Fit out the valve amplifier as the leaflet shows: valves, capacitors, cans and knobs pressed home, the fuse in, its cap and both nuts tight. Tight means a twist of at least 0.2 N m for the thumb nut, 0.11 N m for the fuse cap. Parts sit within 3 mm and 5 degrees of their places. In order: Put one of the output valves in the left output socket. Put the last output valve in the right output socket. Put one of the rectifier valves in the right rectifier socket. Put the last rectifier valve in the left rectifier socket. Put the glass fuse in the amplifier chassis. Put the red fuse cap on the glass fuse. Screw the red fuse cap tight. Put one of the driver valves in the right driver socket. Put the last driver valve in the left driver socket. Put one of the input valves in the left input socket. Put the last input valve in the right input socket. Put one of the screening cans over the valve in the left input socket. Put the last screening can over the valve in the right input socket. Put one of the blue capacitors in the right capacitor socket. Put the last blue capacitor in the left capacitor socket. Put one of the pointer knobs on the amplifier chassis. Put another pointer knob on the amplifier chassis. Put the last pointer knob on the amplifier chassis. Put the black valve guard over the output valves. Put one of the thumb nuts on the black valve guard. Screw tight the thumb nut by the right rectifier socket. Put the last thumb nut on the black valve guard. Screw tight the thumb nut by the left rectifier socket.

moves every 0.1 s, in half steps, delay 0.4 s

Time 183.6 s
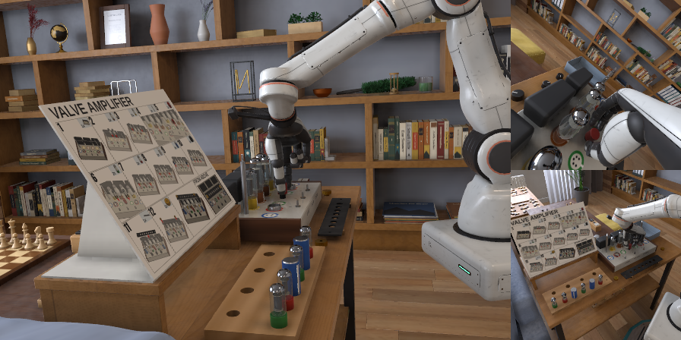C511 R512571571498600503516497599031t521540677i534592678m509593678r486557593l469556583e606463523

R500498500
Rt500503500i500497500m500498500
Rt500505500i500495500m500495500
Ri500495500
Rt500499500i500495500m500495500
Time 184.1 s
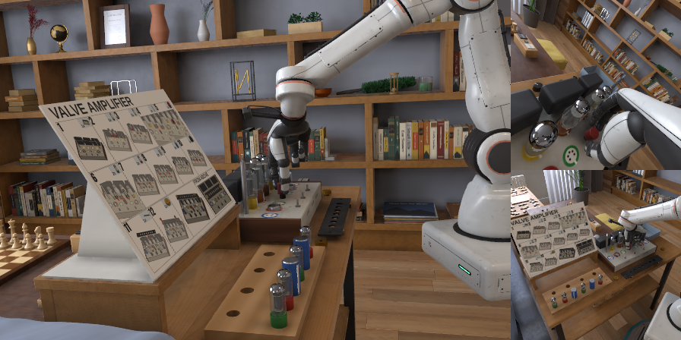C511 R511570571497600503490497599031t521540677i534592678m509593678r486557594l470555584e614461522

Rt500499500i500495500m500495500
Ri500495500m500495500
Ri500499500m500495500
R501500501499502501500m500495500
R500500500499508501500t501506499i499496499m500498499
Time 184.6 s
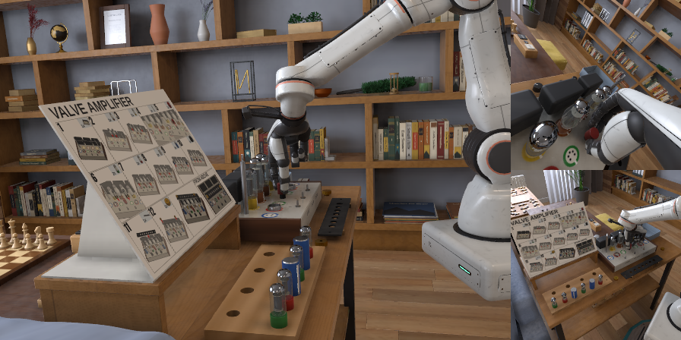C511 R511570571497600503490497599023t521543677i534587678m509587678r486557594l470555584e614461522

R501500499500530500500t502515496i498491497m499495497r500500496l500501497
R501500499500554500500t502523493i498488496m499491495l501500496
R500500500500564500500t503527491i497486495m499489494r500500496l501501496
R500500500500566497500t504529490i497485495m499488494r500500496l501501496
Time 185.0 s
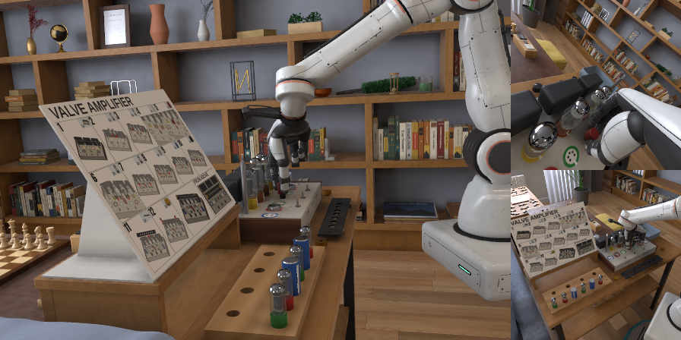C511 R511570571496600503490497599020t521542677i534584678m509582678r486557594l470555584e614461522

R501500501500568497500r500500496
R501498501499564499500r500501496l500501497
R501498501499538499500r500501496l500501497
hold
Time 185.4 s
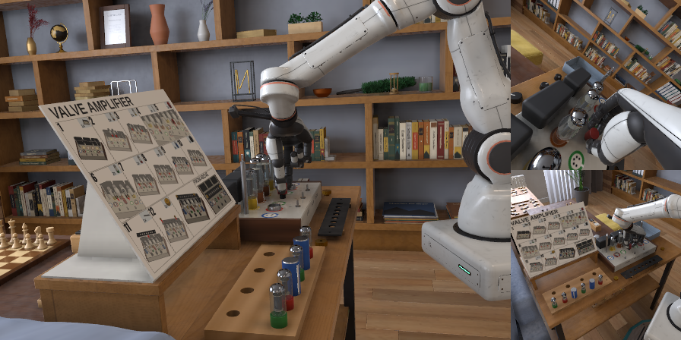C511 R512570571496600504525497597016t520545676i534582678m509581677r486557590l470556580e604463523

R501498501500502500500t506528490r499501496l500501497
Rt506522493i498489496m500491496r499501496l500501497
Rt506521494
Rt504517495i498491497m500493497r500501499l500501499
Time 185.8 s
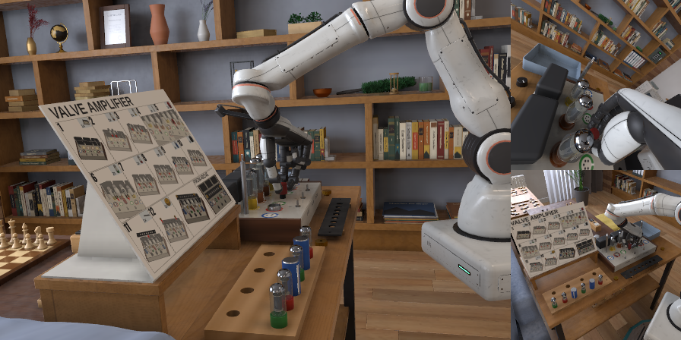C511 R513570572499600505562497578015t519545676i534582678m508581677r486558585l470558576e592468525

Rt501506499i499497499m500497499r500500501l500500501
Rt499500500i500501500m500501500
Rt500499500i500501500
Rt500499500i500502500m500502500
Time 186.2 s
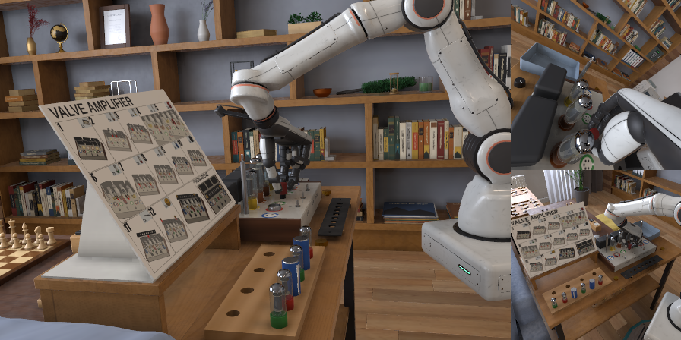C511 R513570572499600505563496578015t519545676i534582678m508581677r486558580l469559573e592468525

Rt500499500i500502500m500502500
Rt501496500i500507500m500508500r500500502l501499502
Rt502494500i500508500m500509500r500499503l501497504
Rt502497500r500499508l500499503
Rt502501500l501497505
Rt501503500r500499505l501497504
Rr500500503l501498504
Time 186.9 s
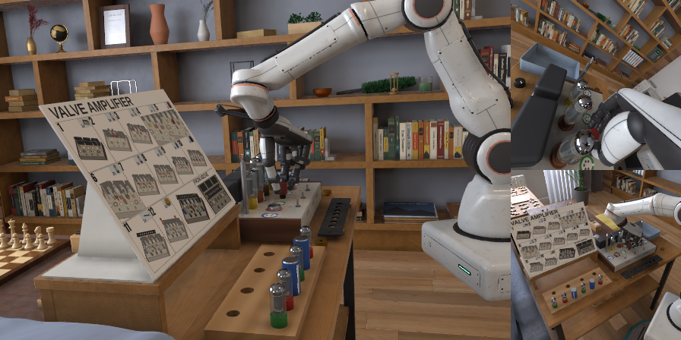C511 R513570572499600505563497578024t519541677i534586678m509586677r486558582l469559574e592468525

R501498499500492500500r500500503
R501498501500456500500l500501502
R501498501500418500500r500501502l500501502
R504496498499402501500
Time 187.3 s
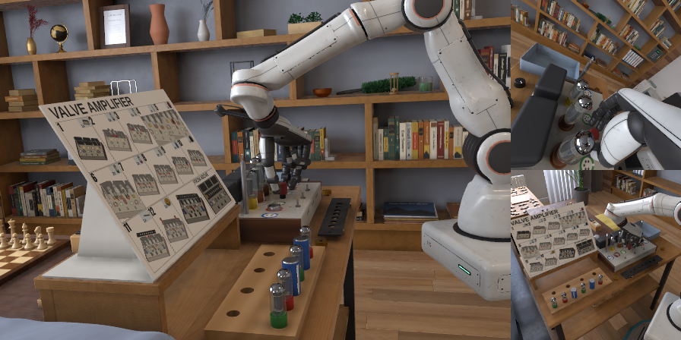C511 R513570572499600505563497578033t521539677i534592678m509593678r486557589l470555579e592468525

R503496497500404503500l500501502
R503496500500442503500
R503496500501480501500
R500498500
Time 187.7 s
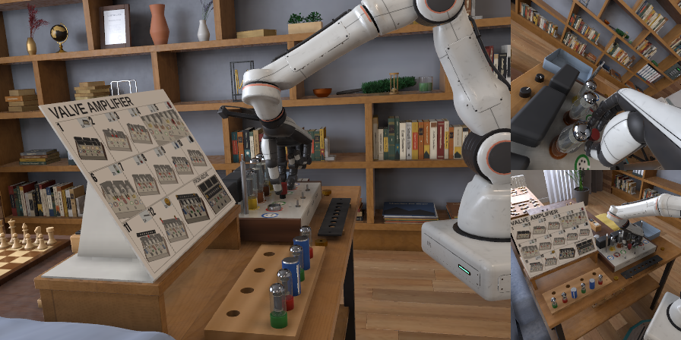C511 R512571572499600504535497594031t521540677i534592678m509593678r486557593l470555583e600465523

hold
hold
Rt500503500i500496500m500498500
Rt500505500i500494500m500496500
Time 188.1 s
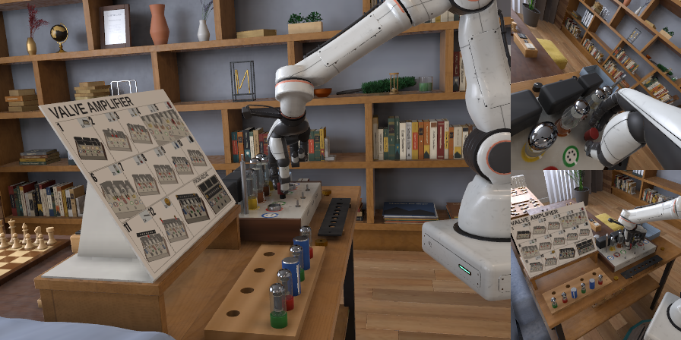C511 R511570571497600503489497599031t521540677i534592678m509593678r486557594l470556585e614461522

Rt500505500i500494500
Rt500499500i500494500m500496501
Rt500499500i500494500m500496501
Ri500494500m500495500
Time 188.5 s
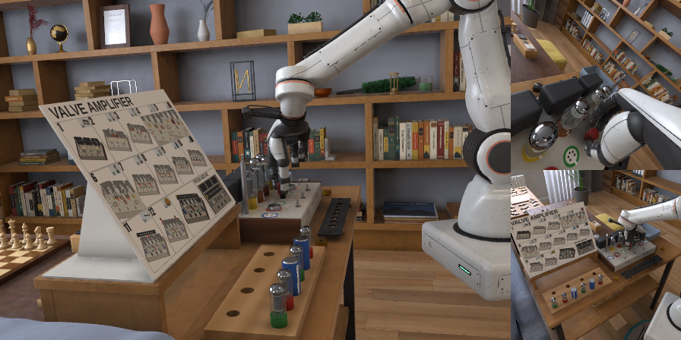C511 R511570571497600503490497599028t521542677i534590678m508592678r486557594l470556585e614461522

Ri500499500m500494500
Ri500500499m500494500
R501502499500508500500m500494500
R501502499500532500500t501507498i499494498m500497498l500500499
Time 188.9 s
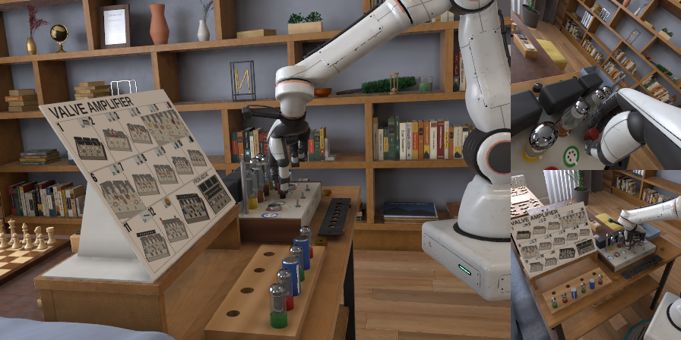C511 R511570571497600503490497599022t521542677i534584679m508587678r486557594l470556585e614461522

R501500499500554500500t502519495i498488497m500493496r500500496l500500497
R500500500500564500500t503529491i497484495m500489493l501500496
R500500500500568500500t504531490i496483494m499487493r500500496l501501496
R500498500499568499500r500500496l501501496
